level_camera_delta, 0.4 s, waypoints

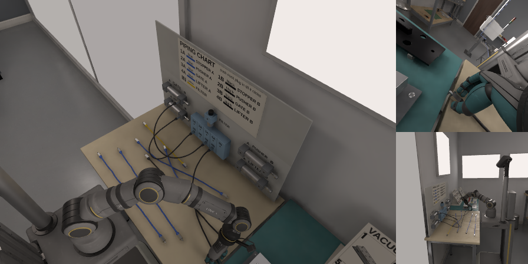R 78 1043 293, 12 99 -3, -87 8 -49, 21, tips 13 23 104, 18 56 105, 4 57 105. Base. Camera 1058, 0 75 66, 100 -1 0

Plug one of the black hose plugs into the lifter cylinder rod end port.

R500502500500500500492t500504500i500496500m500496500 B500500500
